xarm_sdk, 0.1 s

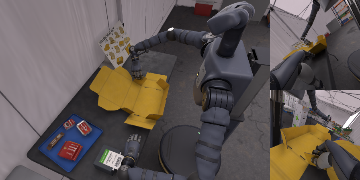R 491 -219 841, -31 20 -93, -18 95 26, 0, tips 16 41 124, 23 53 125, 3 52 125, -12 51 121, -27 50 109. L 390 328 823, 1 -47 -88, -4 88 -47, 96, tips 15 13 123, 21 -106 124, 4 -107 125, -13 -107 122, -28 -104 102. Base. Camera 272 733 1759, 19 -65 -73, -97 -25 -3
right.set_servo_cartesian([491.0, -219.0, 840.6, 164.2, -14.9, -164.9])
right.set_gripper_position(0)
right.move_thumb(16.3, 40.6, 123.6)
right.move_index(23.3, 52.9, 125.1)
right.move_middle(2.8, 51.7, 125.0)
right.move_ring(-12.5, 50.9, 121.5)
right.move_little(-27.5, 49.6, 108.6)
left.set_servo_cartesian([389.8, 328.1, 822.8, -151.9, -0.3, -177.6])
left.set_gripper_position(850)
left.move_thumb(15.4, 12.5, 122.9)
left.move_index(21.0, -106.3, 123.9)
left.move_middle(4.2, -106.8, 125.1)
left.move_ring(-12.6, -107.0, 121.7)
left.move_little(-27.8, -104.0, 102.4)
base.move(0.0, 0.0, 0.0)

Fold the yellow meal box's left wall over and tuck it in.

right.set_servo_cartesian([483.1, -218.3, 839.9, 166.6, -9.8, -165.9])
right.move_thumb(18.9, 68.9, 108.9)
right.move_index(19.4, 35.6, 116.9)
right.move_middle(4.4, 42.6, 120.1)
right.move_ring(-12.1, 47.9, 120.2)
right.move_little(-27.3, 49.9, 108.5)
left.set_servo_cartesian([389.9, 327.9, 822.9, -151.9, -0.3, -177.6])
left.move_thumb(14.9, 11.9, 122.5)
left.move_index(21.5, -106.0, 123.8)
left.move_middle(4.1, -106.6, 125.2)
left.move_ring(-12.6, -106.7, 121.9)
left.move_little(-28.1, -104.7, 101.7)
